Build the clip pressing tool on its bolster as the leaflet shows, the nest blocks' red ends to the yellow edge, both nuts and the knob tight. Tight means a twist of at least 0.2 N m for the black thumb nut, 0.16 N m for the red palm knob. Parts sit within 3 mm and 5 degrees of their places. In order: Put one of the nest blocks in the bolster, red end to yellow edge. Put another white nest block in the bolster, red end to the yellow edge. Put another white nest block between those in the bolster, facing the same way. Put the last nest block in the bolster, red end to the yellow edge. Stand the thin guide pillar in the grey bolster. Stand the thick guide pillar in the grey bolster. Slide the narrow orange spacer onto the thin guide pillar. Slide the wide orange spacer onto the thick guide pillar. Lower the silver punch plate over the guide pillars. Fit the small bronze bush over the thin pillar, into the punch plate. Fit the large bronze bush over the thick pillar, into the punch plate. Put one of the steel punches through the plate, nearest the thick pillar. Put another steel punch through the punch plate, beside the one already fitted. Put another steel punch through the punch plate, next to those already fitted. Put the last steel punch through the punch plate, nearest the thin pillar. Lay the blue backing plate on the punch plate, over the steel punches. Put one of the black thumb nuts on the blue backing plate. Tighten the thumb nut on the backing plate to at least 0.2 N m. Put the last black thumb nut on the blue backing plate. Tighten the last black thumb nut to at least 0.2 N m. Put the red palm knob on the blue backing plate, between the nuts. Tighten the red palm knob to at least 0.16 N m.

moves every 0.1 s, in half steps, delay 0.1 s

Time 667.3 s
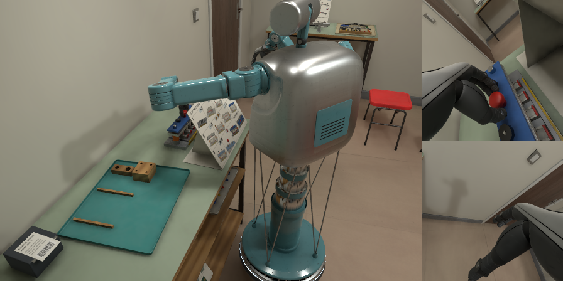C534 R562659669499600500450499586096t515488623i521606624m504606625e623663634 L461686597500600500479500402034t515478624i524430626m506428625e455619505

L500500500500518500500t500496500m500504500
L500502500498542501500t500492498i500505498m500503499
L500500500498566501500t501483495i499510497m500507497
L500500500500582500500t501482495i499511497
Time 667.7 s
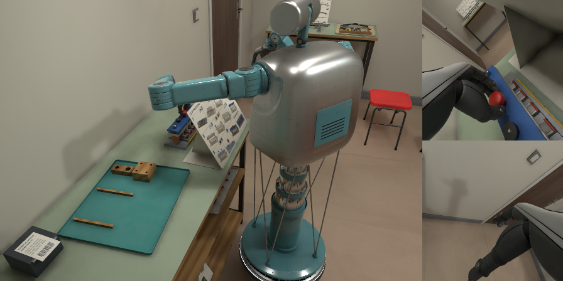C534 R562659669499600500450499586096t515488623i521606624m504606625e623663634 L461686597499600499457499410026t516473624i524433625m506432625e454620507

L500500500502596499500t501482494m500507497
L501500502500608500500t501481494i498512497m499508497
L501500502500612500500
L501500502500614500500t501481494i498513497m500509497
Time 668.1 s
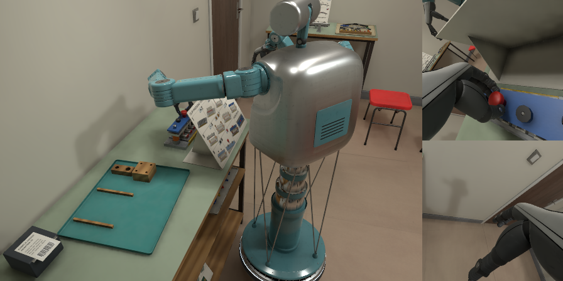C534 R562659669499600500450499586096t515488623i521606624m504606625e623663634 L461686597500600500408500461024t516472624i524434625m506433624e454624521

L501500502498614501500t501482495i499512497m500508498e526496609
L500500500500614503500t501484495i499510497m500507498
L500502500500614503500t501485496i499508498m500505499
L500502500500612503500t500488497i499507498m500503499e529490568
